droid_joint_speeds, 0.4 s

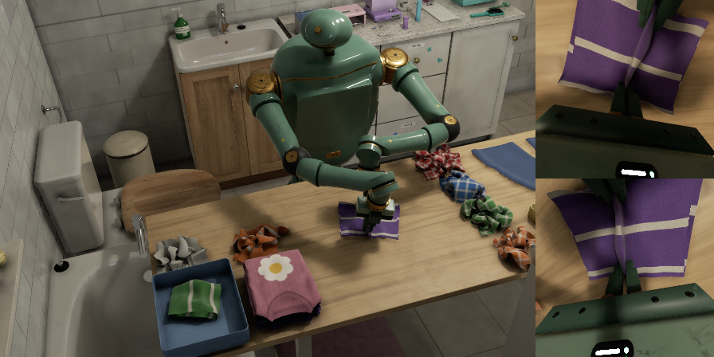R joints 80 -1 -63 53 116 -140 -58, 557 -32 24, -23 -9 -97, 30 94 -16, 8. L joints 81 17 -84 107 97 -112 106, 462 10 20, 18 -5 -98, -30 -95 0, 3. Torso joints 238. Base. Camera 1736 -583 1243, -77 16 -62, 26 96 -7

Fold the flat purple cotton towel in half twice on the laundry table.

[0.00, 0.02, 0.01, 0.03, 0.03, -0.01, 0.01, 0.96, 0.02, -0.01, 0.00, 0.00, 0.02, -0.01, 0.01, 0.96, 0.000, 0.000, 0.000, 0.000]
